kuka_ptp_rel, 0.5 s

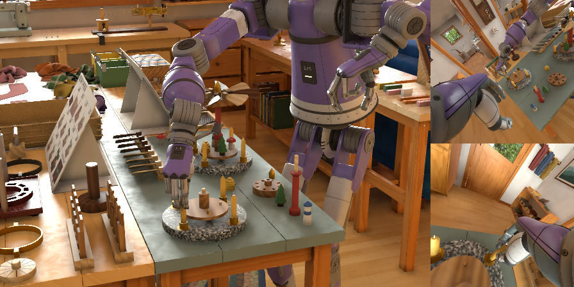R joints 87 9 -91 53 58 -37 27, 632 35 93, 2 3 -100, 87 50 3, 4, tips 14 37 124, 24 56 125, 6 56 125, -10 43 56. L joints 106 99 -81 124 108 -60 -24, 360 326 327, 0 0 -100, -70 71 0, 44, tips 15 -17 124, 23 -76 125, 6 -76 126, -10 -40 66. Torso joints 481. Base. Camera 1581 1000 701, -70 -63 -32, -67 75 -2

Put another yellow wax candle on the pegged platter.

R: PTP_REL {A1 -0.83, A2 -0.67, A3 0.03, A4 -1.70, A5 0.19, A6 1.02, A7 -0.95}
R: GRIP(0.0)
L: GRIP(43.8)
